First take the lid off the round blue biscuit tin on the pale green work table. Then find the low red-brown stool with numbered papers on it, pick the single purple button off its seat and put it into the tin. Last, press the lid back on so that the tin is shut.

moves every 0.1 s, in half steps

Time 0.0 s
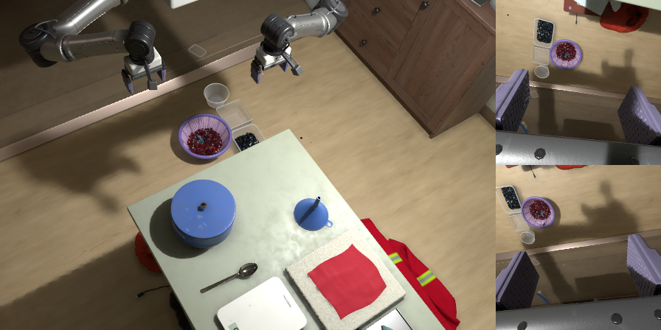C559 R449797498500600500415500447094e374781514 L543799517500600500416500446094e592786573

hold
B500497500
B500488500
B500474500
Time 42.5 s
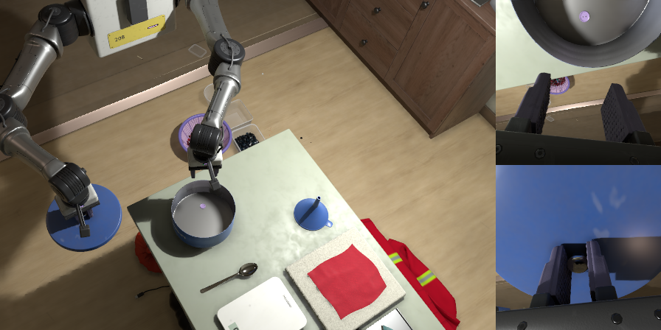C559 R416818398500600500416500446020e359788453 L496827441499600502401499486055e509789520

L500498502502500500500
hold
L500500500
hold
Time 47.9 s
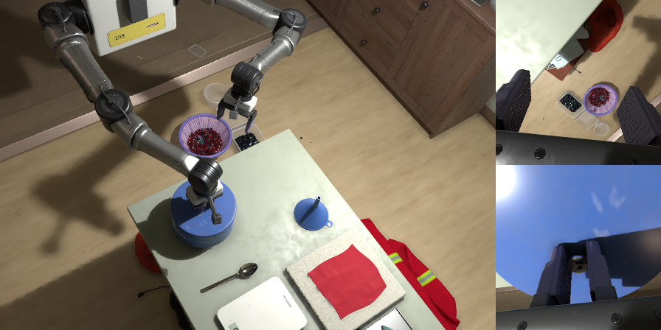C559 R497841420500600500416500446020e432794468 L519834492487595472410500543092e564805575

R500504500
R500502500
R500504500
R500504498
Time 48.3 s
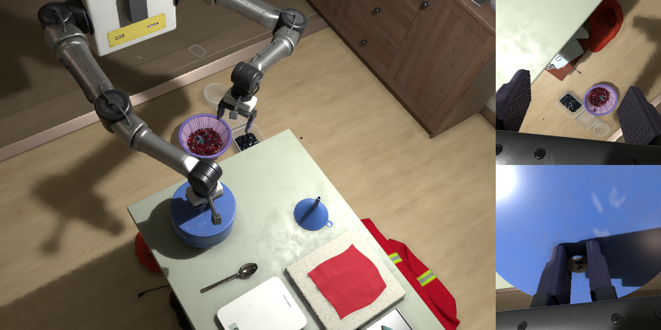C559 R497842420500600500416500446020e431795468 L519834492487595472410500543092e564805575

R500504498
R502504500
hold
R500504500
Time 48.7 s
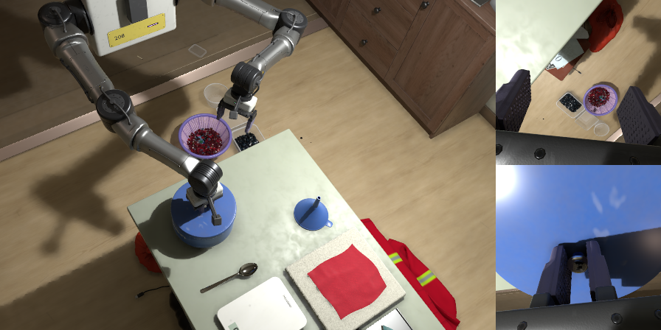C559 R497843420500600500416500446020e432795469 L519834492487595472410500543092e564805575

R500504500
R500504500
R500504500
R500504500
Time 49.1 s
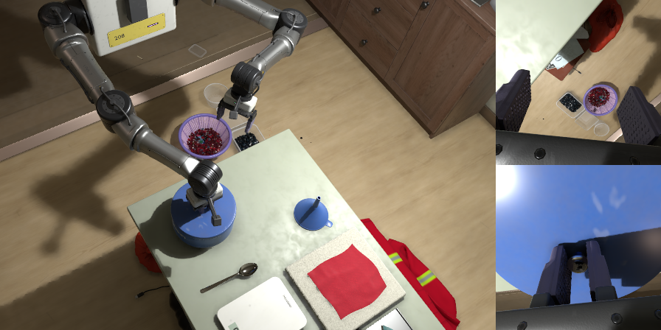C559 R497844420500600500416500446020e432795469 L519834492487595472410500543092e564805575

R500504500
R500504500
R500504500
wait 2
R500506500
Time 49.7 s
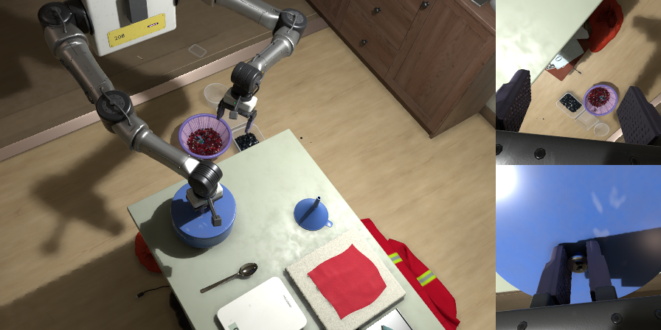C559 R497844420500600500416500446020e432796469 L519834492487595472410500543092e564805575

R500508500
hold
R500510500
R498512500
R498514502
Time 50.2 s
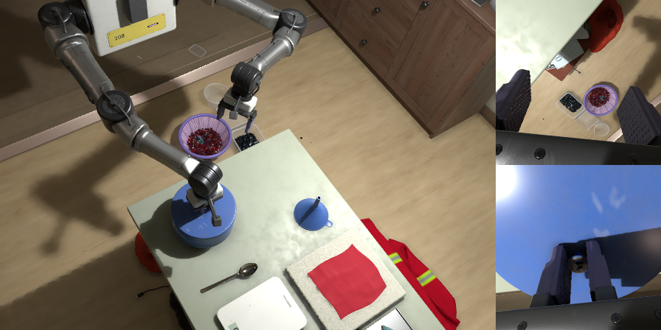C559 R497844419500600500416500446020e432796469 L519834492487595472410500543092e563805575

R498516502
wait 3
R498514502
R498510502500500500525
hold
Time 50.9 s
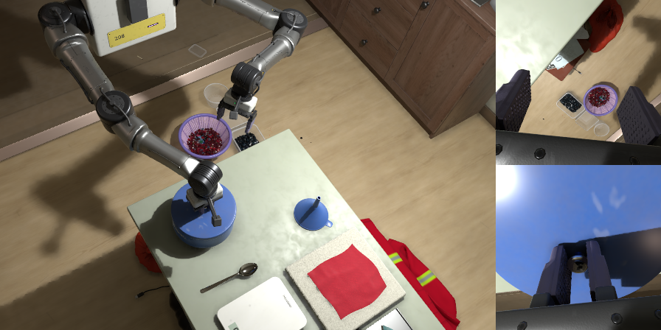C559 R497844419500600500416500446020e432796468 L519834492487595472410500543092e563805575

hold
hold
hold
hold
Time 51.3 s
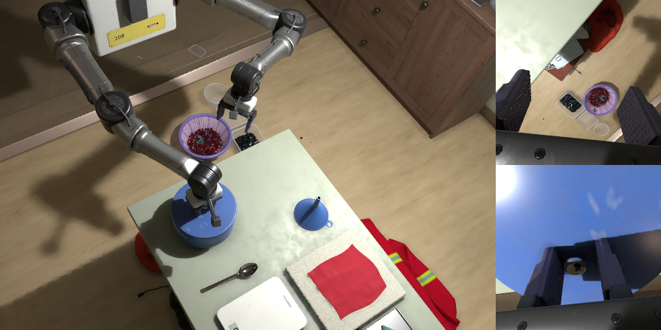C559 R497845419500600500416500446041e432796468 L518834492486595472410500543092e564805575

hold
hold
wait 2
R500496502
R500486502500500500505
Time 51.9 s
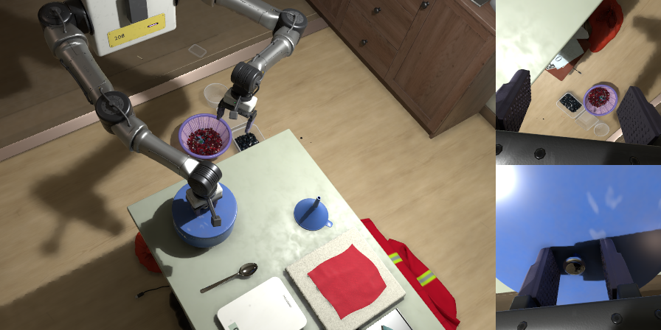C559 R497844420500600500416500446045e431796468 L519834492487595472410500543092e564805575

R500468500
R496450500500500500510
R490436502
R480434505500500500508
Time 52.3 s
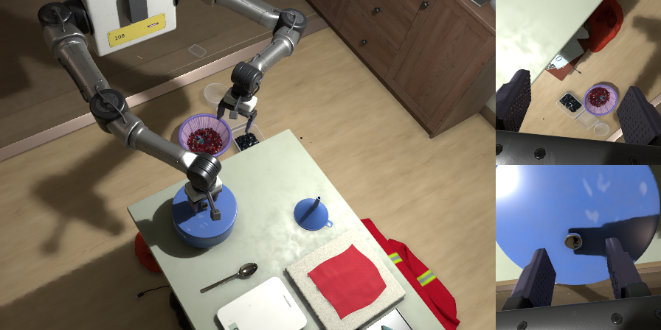C559 R496834420500600500416500446059e429792466 L519834492487595472410500543092e564805575

R462440508
R442452509500500502506
R428462509
R424470509502500500505
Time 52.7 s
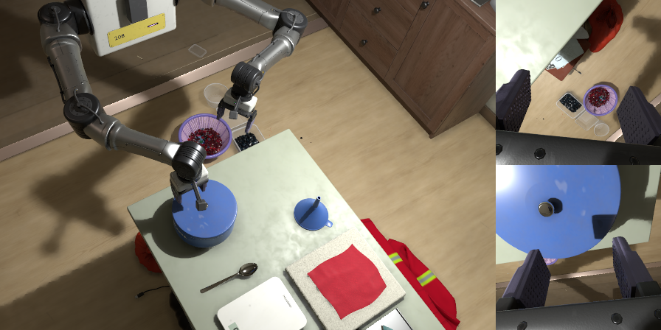C559 R484824422499600499416499446071e414788458 L519834492486595472410500543092e564805575

R422478510
R422484512502500500506
R423488516
R423492518500500500505
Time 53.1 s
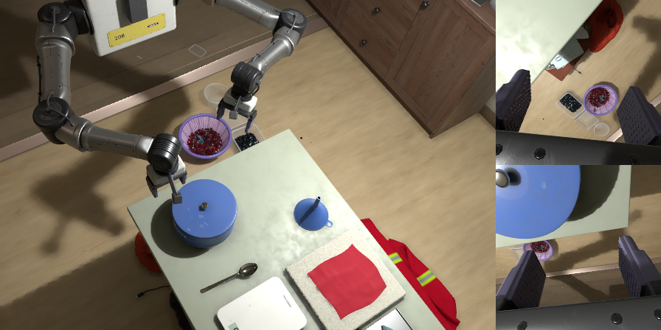C559 R468821425500600499416500446082e395788453 L519834492486595472410500543092e564805575

R423494520
R421494522502500500506
R423496524
R427498521502500502504
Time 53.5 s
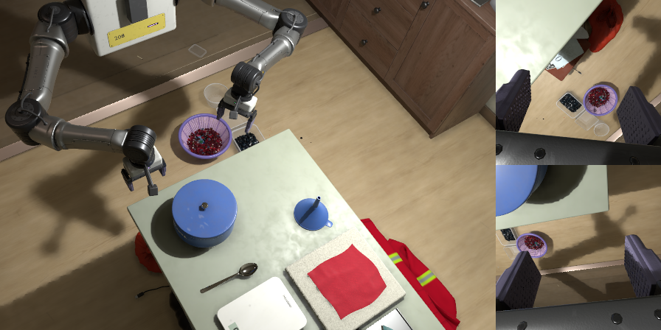C559 R453819429500600499416500446093e377789451 L519834492486595472410500543092e564805575

R435500521
R447500518
R463502514
R476502509
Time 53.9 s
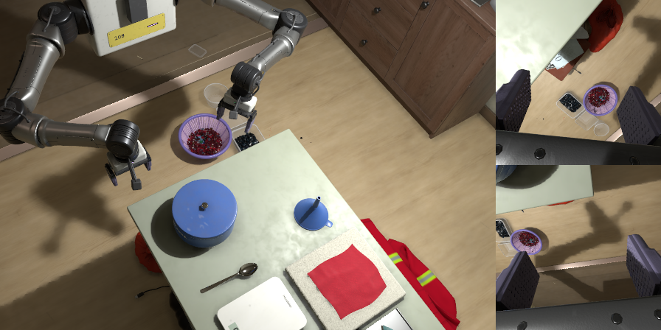C559 R443819432500600500416500446093e366789452 L518834492486595472410500543092e564805575

hold
hold
hold
hold
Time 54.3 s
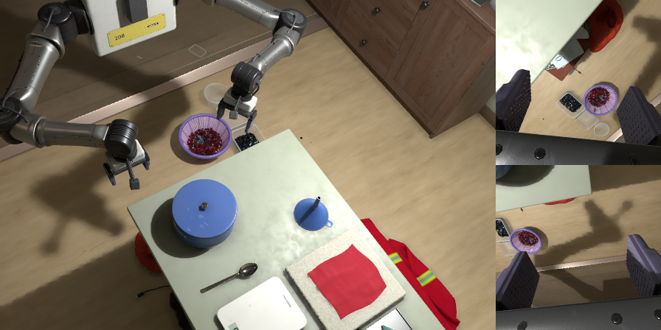C559 R442819433499600500416500446093e365790452 L519834492487595472410500543092e564805575

hold
hold
hold
hold
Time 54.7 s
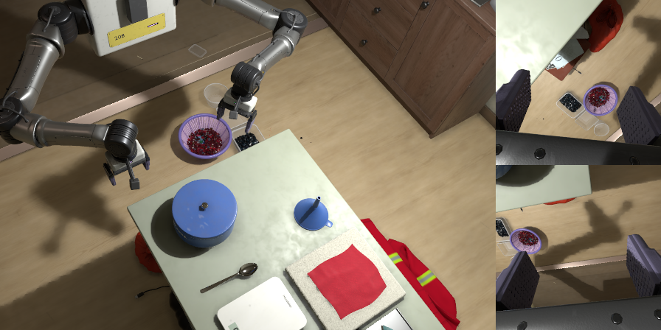C559 R442819433499600500416500446093e365790452 L519834492487595472410500543092e564805575

done
